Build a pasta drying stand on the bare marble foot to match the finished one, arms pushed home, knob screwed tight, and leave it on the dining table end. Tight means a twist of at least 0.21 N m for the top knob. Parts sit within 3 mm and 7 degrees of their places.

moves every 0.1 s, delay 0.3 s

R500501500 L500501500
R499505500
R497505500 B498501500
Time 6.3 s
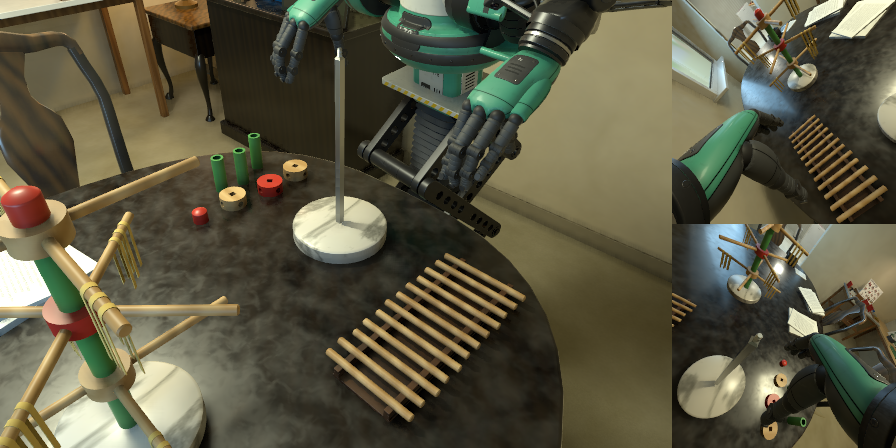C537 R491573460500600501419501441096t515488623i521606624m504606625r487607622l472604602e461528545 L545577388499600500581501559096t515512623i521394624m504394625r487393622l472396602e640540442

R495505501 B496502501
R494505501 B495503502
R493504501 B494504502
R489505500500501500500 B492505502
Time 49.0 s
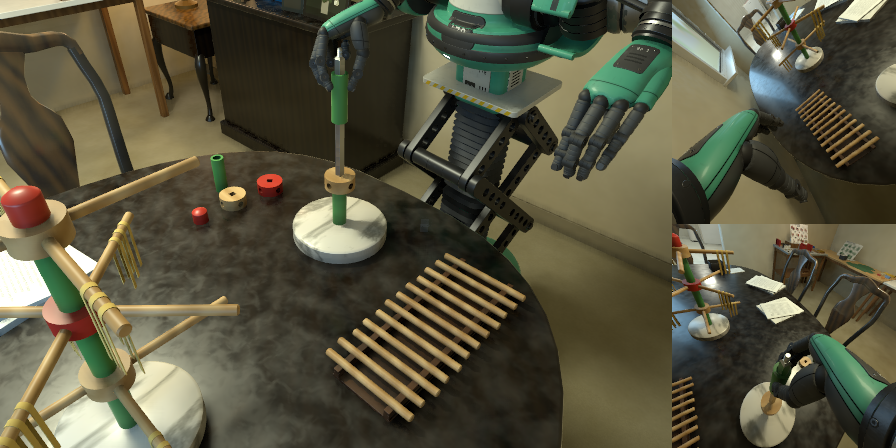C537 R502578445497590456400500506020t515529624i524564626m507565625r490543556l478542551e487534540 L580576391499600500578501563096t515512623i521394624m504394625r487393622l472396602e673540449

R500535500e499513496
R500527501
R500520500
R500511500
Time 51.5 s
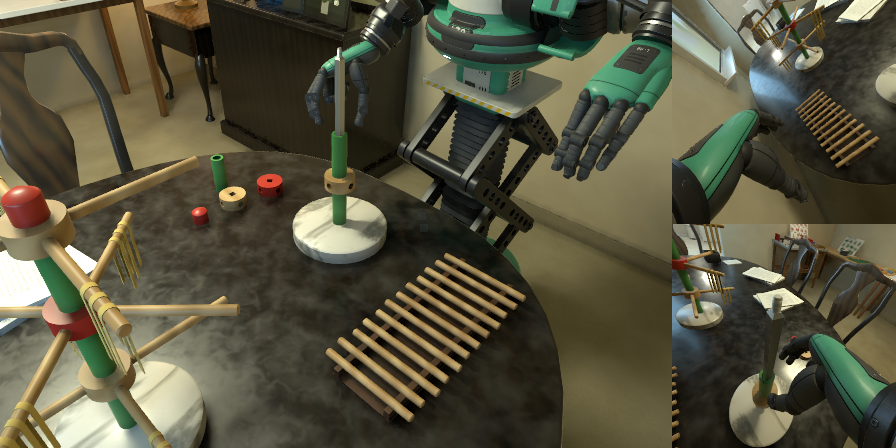C537 R501593452497589455400500506060t515509625i524585625m507585626r490540565l478539557e484540543 L581576391499600500578501563096t515512623i521394624m504394625r487393622l472396602e672540449

R471535535499500499500l500500501e486513541
R472541529499500499500e490516534
R473546524499500500500e492520529
R472547522e494520527
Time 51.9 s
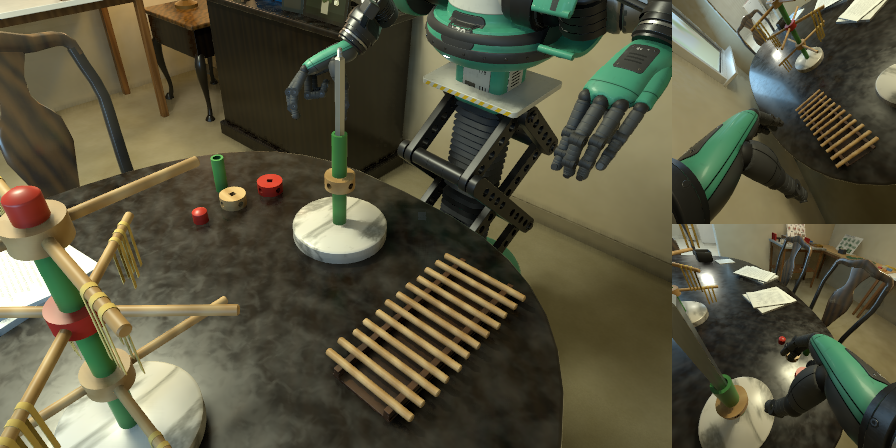C537 R491599467497589454400500506073t515503625i524591625m507591625r490540566l479539559e477541558 L580576391499600500578501563096t515512623i521394624m504394625r487393622l472396602e672540449

R472548522499501500500e496520524
R472547522e497518524
R472546523499500500500e499519524
R473542523e500521526
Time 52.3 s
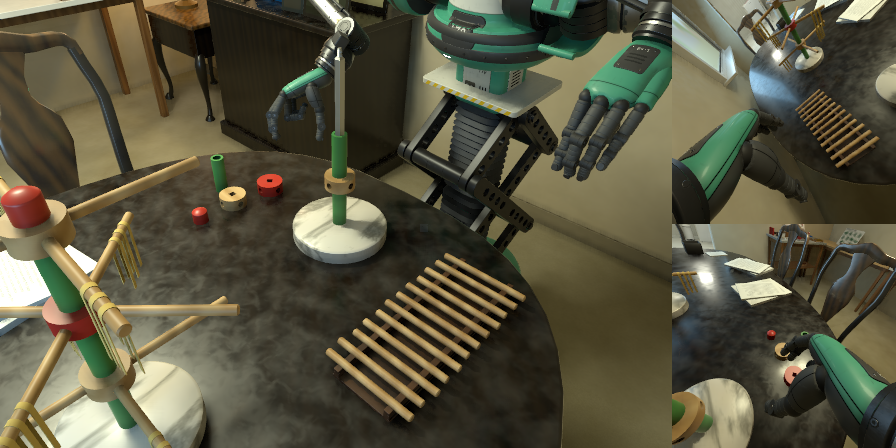C537 R479617477498588453400500506073t515503625i524591625m507591625r490540566l478539560e473549572 L581576391499600500578501563096t515512623i521394624m504394625r487393622l472396602e673540449

R476536521499500500500e502522525
R482531516499500500500e502517518
R486523511
R492517506
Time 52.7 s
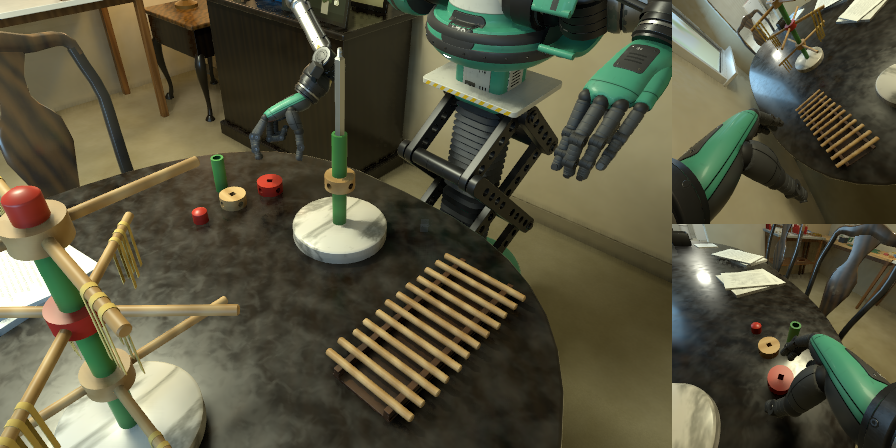C537 R467633486498587451400501506073t515503625i524591625m507591625r490540566l478539560e473557582 L580576391499600500578501563096t515512623i521394624m504394625r487393622l472396602e673540449

hold
hold
hold
hold
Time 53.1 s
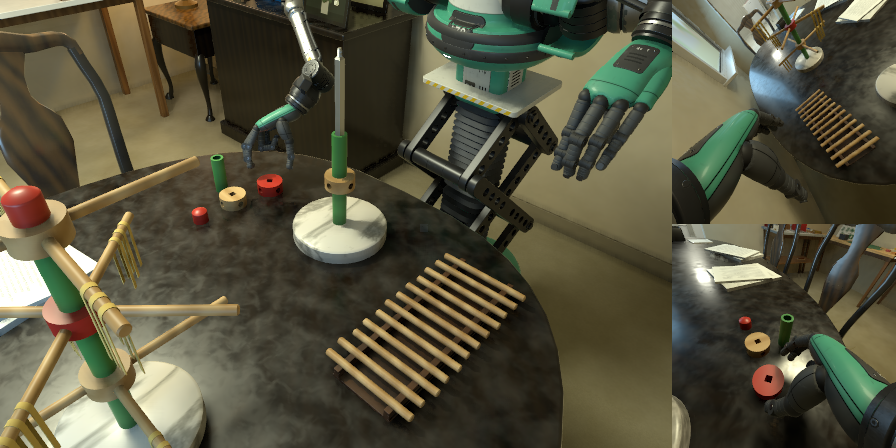C537 R462640490498587451400501506073t515503625i524591625m507591625r490540566l478539560e473563588 L580576391499600500578501563096t515512623i521394624m504394625r487393622l472396602e673540449

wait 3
R500510496499500500500
R500516493
R500520491
R500520491
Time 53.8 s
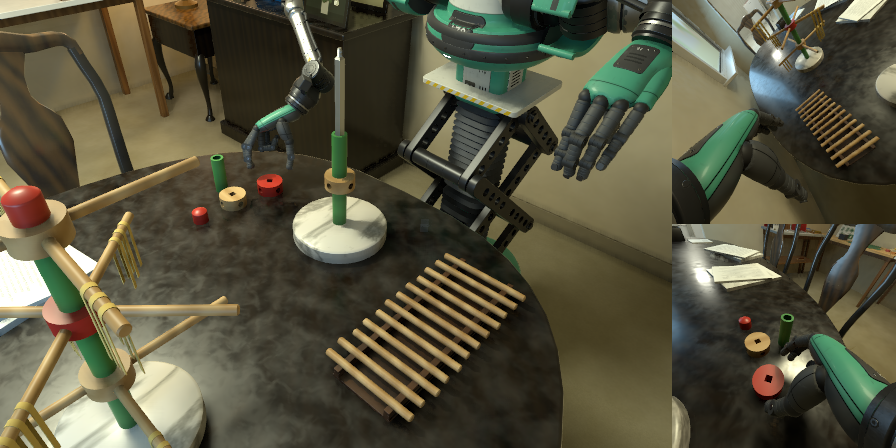C537 R462640490498587450400501506073t515503625i524591625m507591625r490540566l478539560e473563588 L580576391499600500578501563096t515512623i521394624m504394625r487393622l472396602e672540449

R499518492e501514492
R499517494e502515495
R500512497e501508496
R500507498
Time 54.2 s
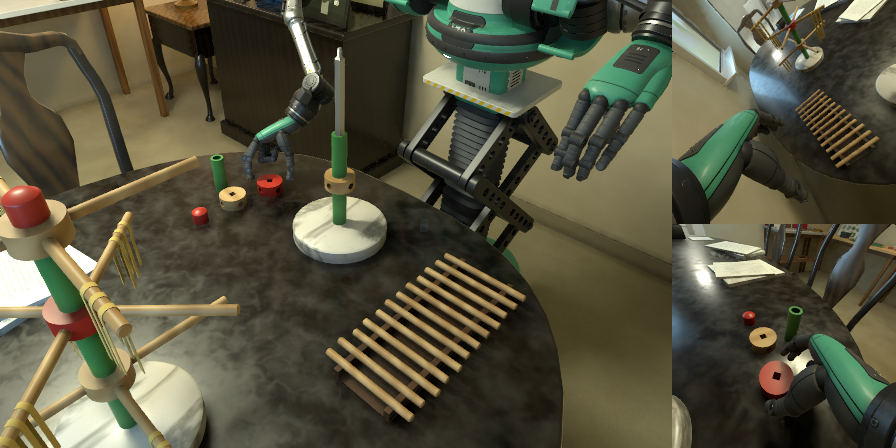C537 R462647486498587450400501506073t515503625i524591625m507591625r490540566l478539560e473566583 L580576391499600500578501563096t515512623i521394624m504394625r487393622l472396602e672540449

hold
R500504500t500502500i500497500m500497500
Rt500504500i500495500m500495500
Rt500504500i500495500m500495500
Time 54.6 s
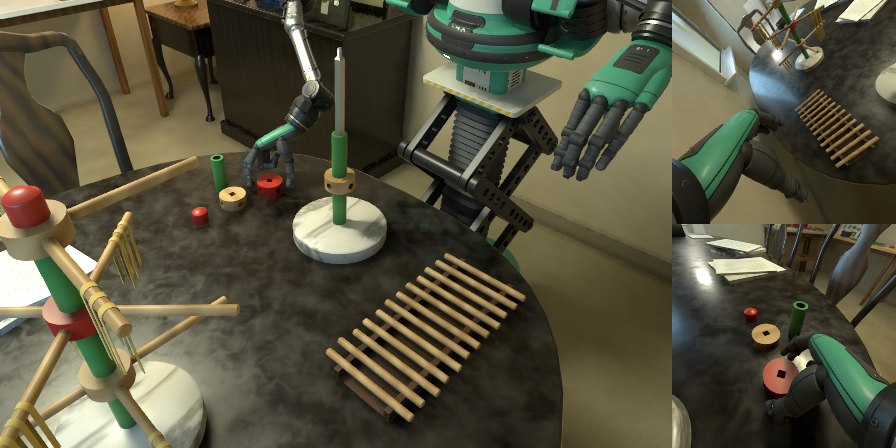C537 R462649484498587450400501506073t515503625i524591625m507591625r490540566l478539560e473570581 L580576391499600500578501563096t515512623i521394624m504394625r487393622l472396602e672540449

Rt500504500i500495500m500495500
Rt500504500i500495500m500495500
Rt500504500i500495500m500495500
Rt500504500i500495500m500495500
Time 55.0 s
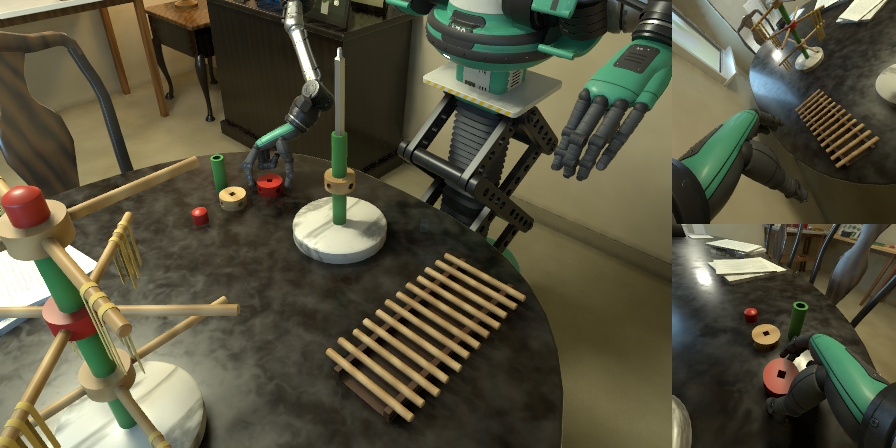C537 R462649485498586450400501506065t515506625i524586625m507586625r490540566l478539560e473570581 L580576391499600500578501563096t515512623i521394624m504394625r487393622l472396602e672540449

Rt500504500i500495500m500495500
Rt500499500i500495500m500499500
Rt500500499i499500500m500499500
Rt500507500i499498500m500497499r500500499l500500499
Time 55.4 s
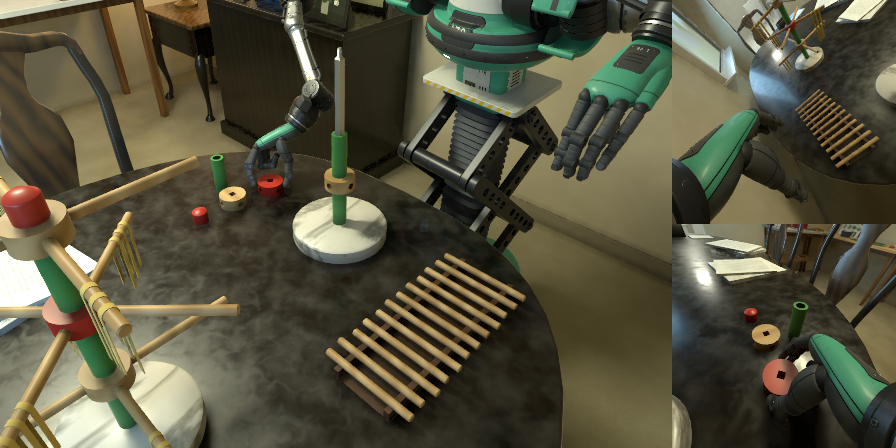C537 R462649484498586450400501506054t515510625i524579625m506580626r490540566l478539560e473570581 L580576391499600500578501563096t515512623i521394624m504394625r487393622l472396602e672540449

Rt501516499i499495500m500493499r500500497l501500497
Rt501519498i500492499m500491498
Rr500500497l501501497
Rt501518498i499490499m499489498r500500497l501501497
hold
Rr500500497l500500498
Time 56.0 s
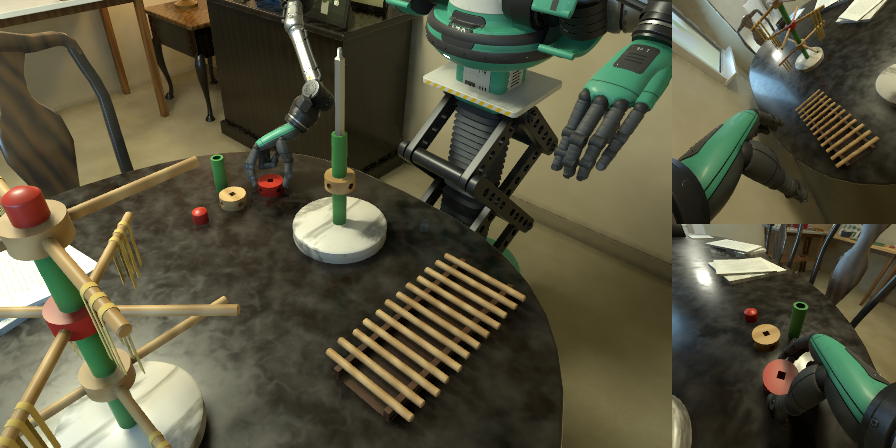C537 R462649484498586450400501506052t515512624i524578626m507579625r490540564l479539557e473570581 L580576391499600500578501563096t515512623i521394624m504394625r487393622l472396602e672540449

hold
Rr500501497l500500498
hold
hold
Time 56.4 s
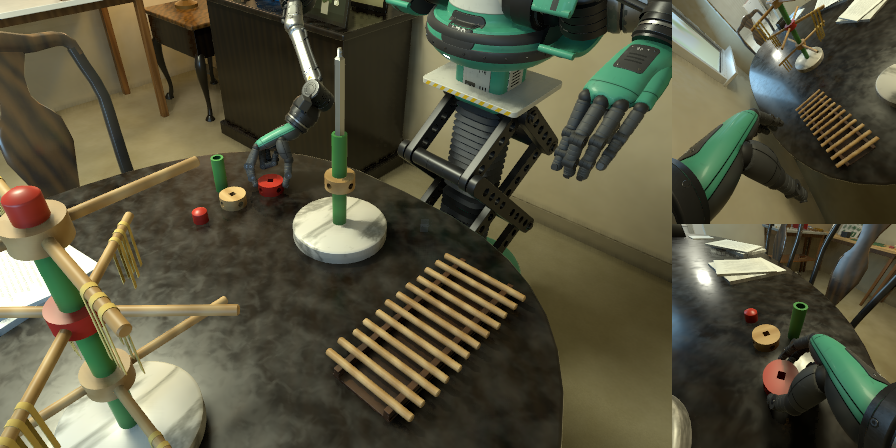C537 R462649484498586450400501506051t515512625i524577626m506579626r490540560l479540554e473570581 L580576391499600500578501563096t515512623i521394624m504394625r487393622l472396602e672540449

Rt500519497r500501498l500501499
R500506501
hold
Rr500501499l500501499
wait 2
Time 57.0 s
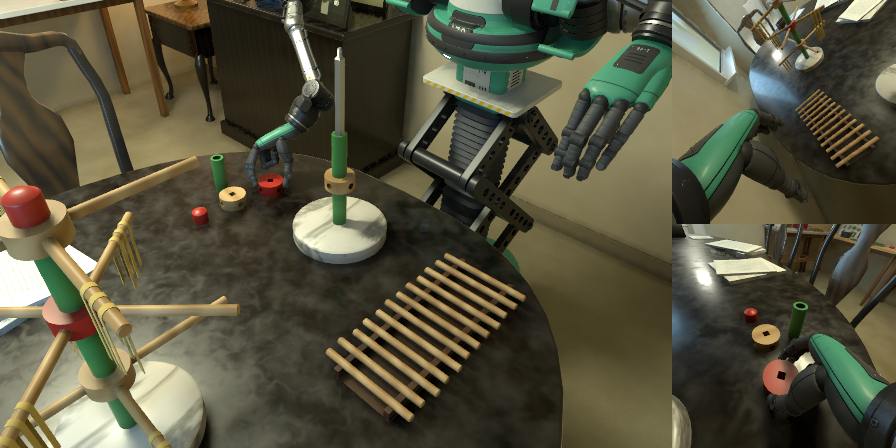C537 R462649485498586450400501506051t515512624i524577626m506579626r490542557l478541551e473570581 L581576391499600500578501563096t515512623i521394624m504394625r487393622l472396602e672540449

R500497500500500500500
R501486499500499500500
R503473494500495500500
R506465491500492500500e499480507
R509458486500490500500e499477504
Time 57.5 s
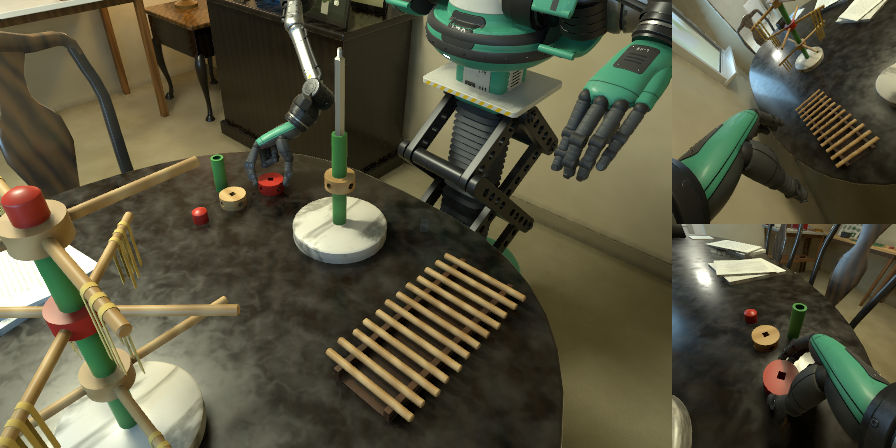C537 R462647485498586450400501506051t515512624i524577626m506579626r490543556l478542551e473569582 L580576391499600500578501563096t515512623i521394624m504394625r487393622l472396602e672540449

R512456484500490500500e499476503
R513455483500489500500e500478501
R512453483500489500500e501478500
R511453485500490500500e501478501
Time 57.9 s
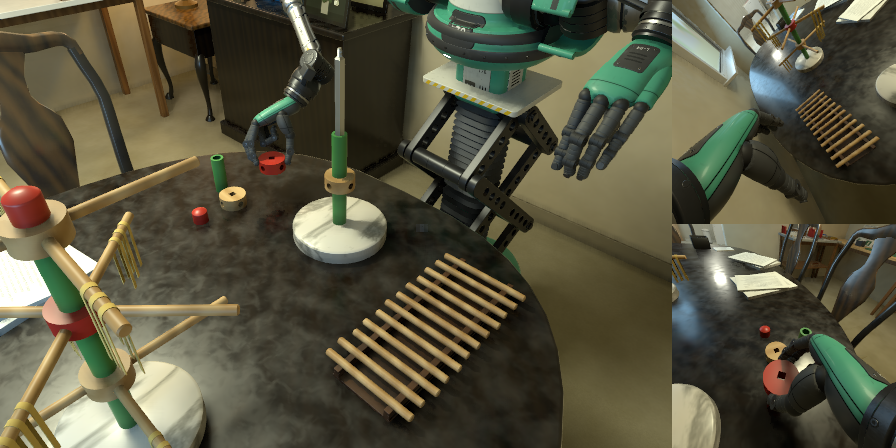C537 R465630480503586450400500494051t515512624i524577626m506579626r490543556l478542551e473562585 L581576391499600500578501563096t515512623i521394624m504394625r487393622l472396602e673540449

R512453486500490500500e502477499
R512453486500490499500
R512451486500490500500
R512453488500490500500
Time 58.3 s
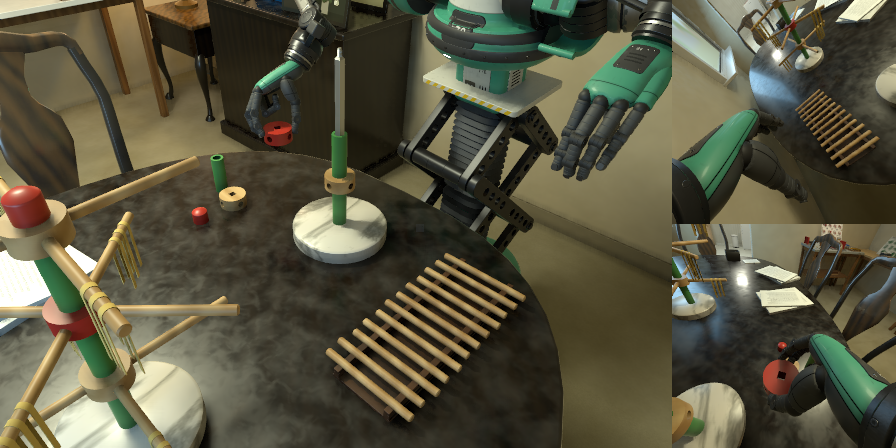C537 R471608474511587451402500479051t515512624i524577626m506579626r490543556l478542551e473552585 L580576391499600500578501563096t515512623i521394624m504394625r487393622l472396602e673540449

R512453488500490500500e504479496 Le500501500
R513453487500490500500e505477493
R515453486500489500500
R517455485500489499500
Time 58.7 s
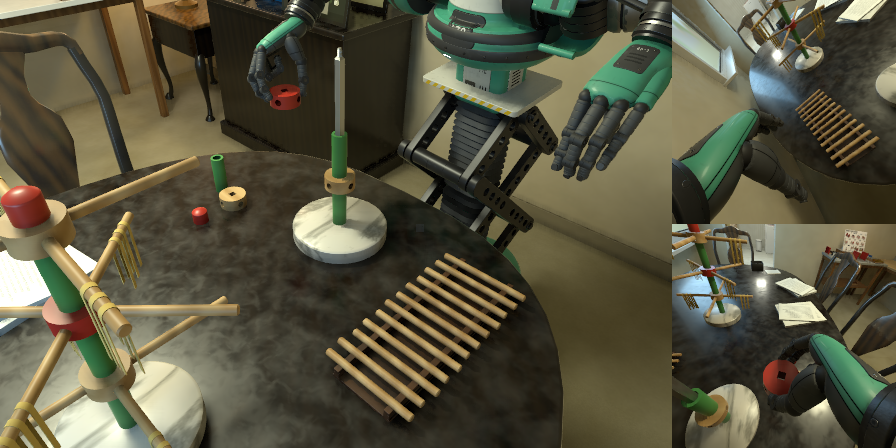C537 R476586468518587453406500465051t515512624i524577626m506579626r490543556l478542551e474544585 L580576391499600500578501563096t515512623i521394624m504394625r487393622l472396602e673540449

R519457483500489499500
R523461479500489500500
R526467475500489500500e507483475
R528477473499490500500e508485473
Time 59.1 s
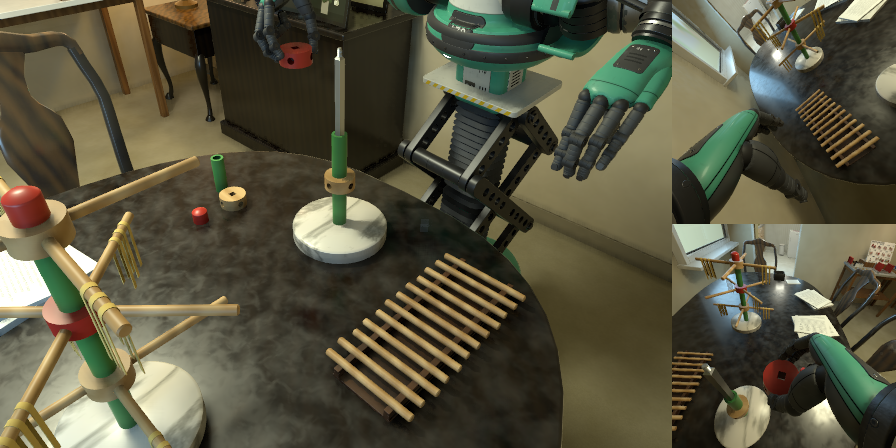C537 R483565462525587457413501451051t515512624i524577626m506579626r490543556l478542551e476536581 L580576391499600500578501563096t515512623i521394624m504394625r487393622l472396602e672540449

R528487473499491500500e507491473
R524498477499493500500e505497476
R518505482500495500500e504499481
R510511489500496500500e502501489
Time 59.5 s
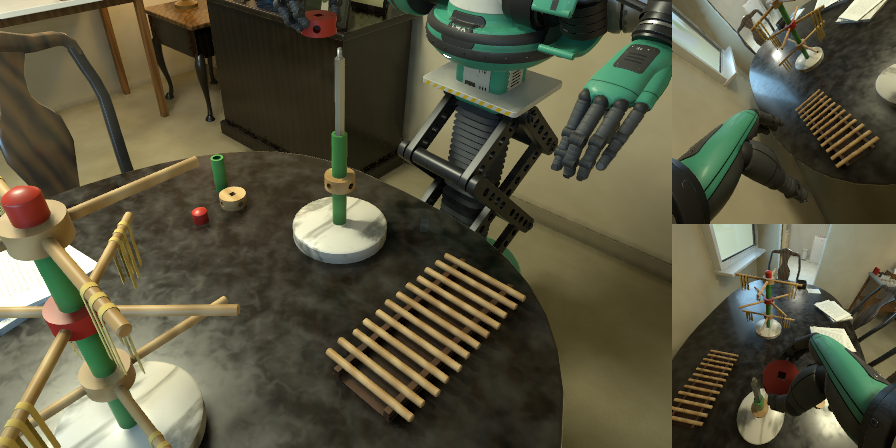C537 R495551452531587461422500438051t515512624i524577626m506579626r490543556l478542551e479529570 L581576391499600500578501563096t515512623i521394624m504394625r487393622l472396602e672540449

R505514495
R502512499
hold
hold
